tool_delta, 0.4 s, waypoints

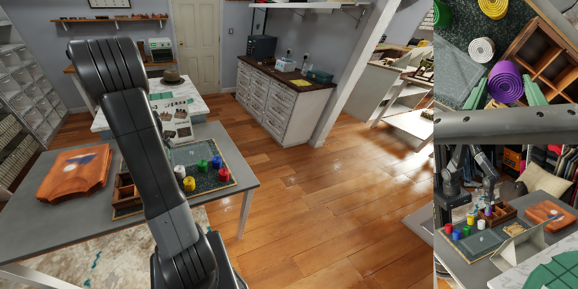R -259 575 557, 0 100 0, -48 1 -88, 55. Base. Camera 728, 0 65 76, 100 0 0

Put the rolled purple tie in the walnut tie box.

R470518530500500495490 B500500500
